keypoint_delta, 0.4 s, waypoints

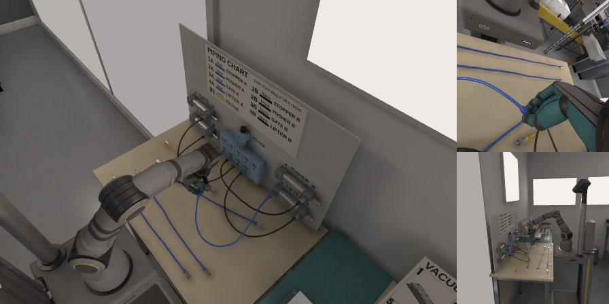R -103 936 625, 31 95 2, -94 30 18, 8, tips 12 28 104, 16 48 106, 4 49 105. Base. Camera 1058, 0 75 66, 100 -1 0

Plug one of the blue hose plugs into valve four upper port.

R562489587535476466561478480t503521491i500483493m500494497 B500500500
